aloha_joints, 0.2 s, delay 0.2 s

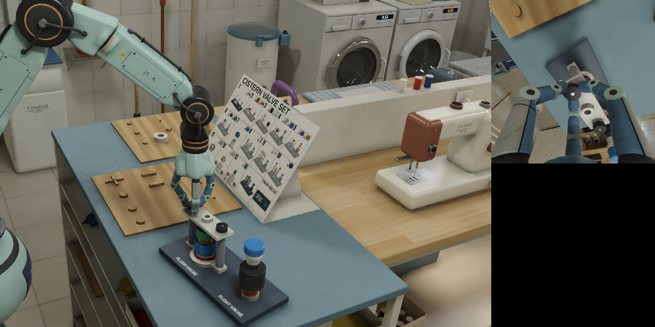R joints 14 21 102 2 51 30, 464 -115 145, 0 0 -100, 71 -70 0, 20, tips 0 -18 146, 16 8 146, -15 10 146. Torso joints 300. Base. Camera 73 -1218 902, 37 79 -48, 92 -39 6
[0.243, 0.364, 1.788, 0.032, 0.886, 0.516, 0.14, 0.000, -0.018, 0.146, 0.016, 0.008, 0.146, -0.015, 0.010, 0.146, 0.300, 0.000, 0.000, 0.000]

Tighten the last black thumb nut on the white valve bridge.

[0.245, 0.363, 1.793, 0.034, 0.882, 0.554, 0.03, 0.000, 0.008, 0.130, -0.015, -0.010, 0.123, 0.010, -0.016, 0.124, 0.300, 0.000, 0.000, 0.000]
